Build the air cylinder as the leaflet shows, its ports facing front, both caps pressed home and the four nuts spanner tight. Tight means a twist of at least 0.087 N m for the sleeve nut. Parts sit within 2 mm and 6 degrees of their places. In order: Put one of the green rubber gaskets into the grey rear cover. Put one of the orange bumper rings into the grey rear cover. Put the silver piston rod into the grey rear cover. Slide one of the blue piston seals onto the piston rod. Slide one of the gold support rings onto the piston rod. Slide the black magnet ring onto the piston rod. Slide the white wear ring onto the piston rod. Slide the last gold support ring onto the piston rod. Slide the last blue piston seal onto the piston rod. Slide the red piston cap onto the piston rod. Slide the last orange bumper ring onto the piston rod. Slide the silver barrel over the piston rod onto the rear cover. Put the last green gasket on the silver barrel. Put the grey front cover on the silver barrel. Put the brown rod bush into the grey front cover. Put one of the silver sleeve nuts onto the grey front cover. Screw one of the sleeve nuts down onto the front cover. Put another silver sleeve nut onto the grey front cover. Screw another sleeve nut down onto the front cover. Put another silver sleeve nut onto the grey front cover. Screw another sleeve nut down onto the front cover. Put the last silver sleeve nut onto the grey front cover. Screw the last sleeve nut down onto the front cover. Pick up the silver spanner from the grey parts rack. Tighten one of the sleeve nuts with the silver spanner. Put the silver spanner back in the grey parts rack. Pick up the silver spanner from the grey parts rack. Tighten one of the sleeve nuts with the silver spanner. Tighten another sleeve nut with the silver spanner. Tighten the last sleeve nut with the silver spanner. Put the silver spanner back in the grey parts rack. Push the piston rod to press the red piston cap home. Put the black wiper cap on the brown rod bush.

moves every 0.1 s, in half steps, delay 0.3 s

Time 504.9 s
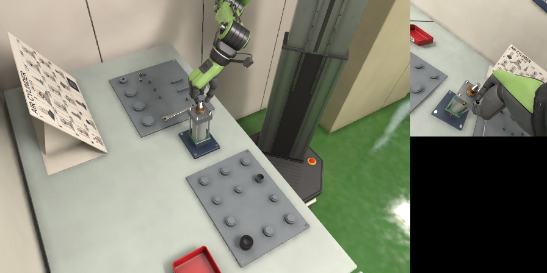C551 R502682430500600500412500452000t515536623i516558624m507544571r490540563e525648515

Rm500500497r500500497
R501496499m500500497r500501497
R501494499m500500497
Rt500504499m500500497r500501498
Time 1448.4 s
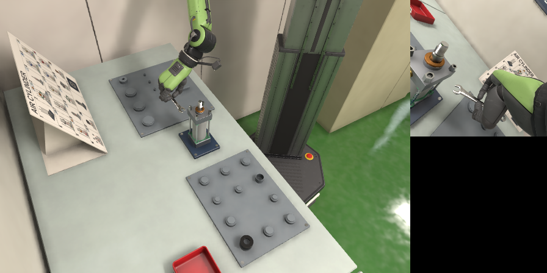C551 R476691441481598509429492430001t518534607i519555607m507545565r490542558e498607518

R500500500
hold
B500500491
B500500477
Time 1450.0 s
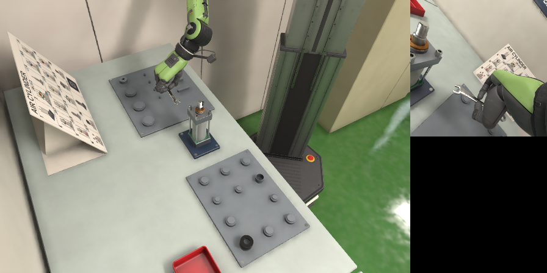C551 R472691451481598510425492435001t518534607i519555607m507545565r490542558e499606526

R502486489500496503500
R505482486500494503500
R505480483500492503500
R505480480502492504500
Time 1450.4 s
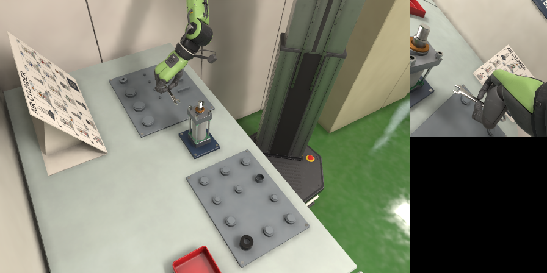C551 R472690450480597510425491434001t518534607i519555607m507545565r490542558e499606525

R506480478502492504500
R507478480500492503500
R506478481500492503500
R509480481500492503500
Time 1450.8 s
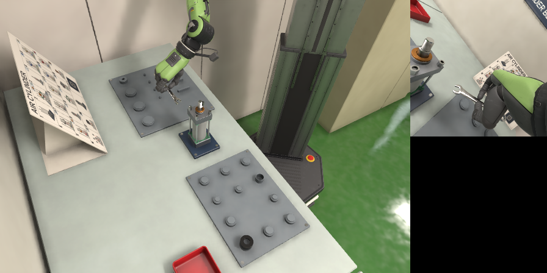C551 R473685445477597509430490430001t518534607i519555607m507545565r490542558e497605524

R512482481500492503500
R512482481500492503500
R513482479500492503500
R514484478500492503500
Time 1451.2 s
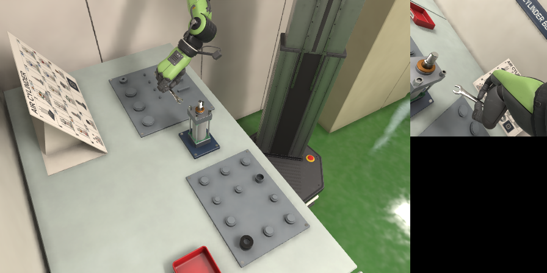C551 R474682442474596508434488426001t518534607i519555607m507545565r490542558e496604523

R514486478500490503500
R514486478502490504500
R512490478502488504500
R512496481502488504500
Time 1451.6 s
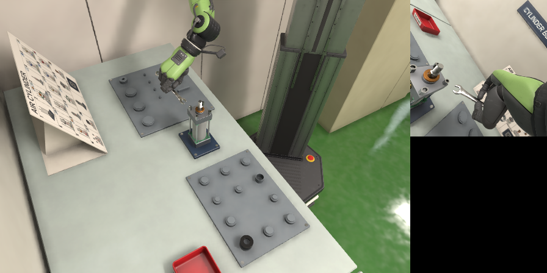C551 R477678438472596506438487422001t518534607i519555607m507545565r490542558e496604521

R512500487501492501500
R511502491501496501500
hold
R501502499
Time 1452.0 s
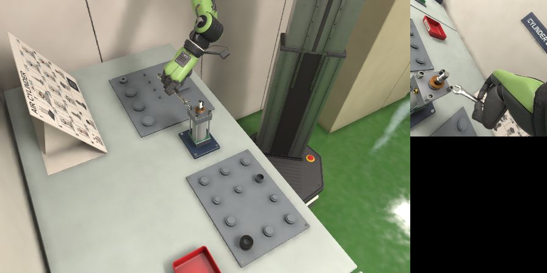C551 R479677433469595505445486417001t518534607i519555607m507545565r490542558e498609521

hold
hold
R501500501
R501502501
R501504501499500499500
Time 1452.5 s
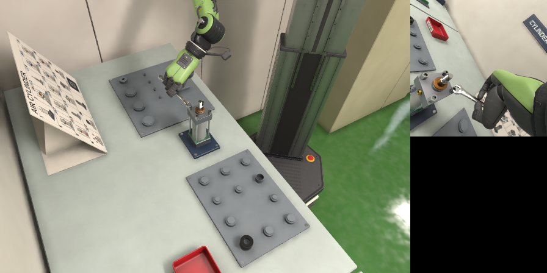C551 R480677433468595505446487417001t518534607i519555607m507545565r490542558e499610520

R501506501499502499500
R501506501
R500504500
R501502499
R501502499501500501500
